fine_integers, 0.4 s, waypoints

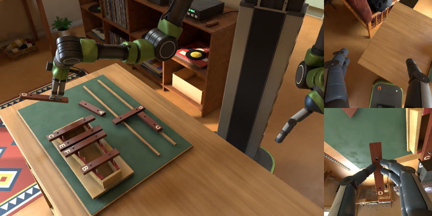R 576 -588 131, 31 -26 -91, 62 78 -1, 9, tips 0 -13 145, 12 13 147, -12 13 146. L 491 260 237, 59 6 -81, 10 -100 0, 126, tips 0 75 145, 12 -74 147, -12 -74 147. Base. Camera 1075 168 752, -66 -38 -65, -50 86 0
57559,-58801,13122,8989,25934,-2041,852,0,-1292,14471,1152,1271,14654,-1152,1271,14643,49107,26009,23669,-29558,-1472,-9609,12610,0,7517,14544,1151,-7406,14654,-1152,-7407,14654,0,0,0

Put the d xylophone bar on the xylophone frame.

60499,-47064,14467,6363,27792,-905,0,0,1321,12964,1152,-920,13567,-1152,-920,13560,49115,26000,23667,-29567,-1473,-9613,12610,0,7519,14542,1151,-7410,14652,-1151,-7410,14652,-6,-2,-2
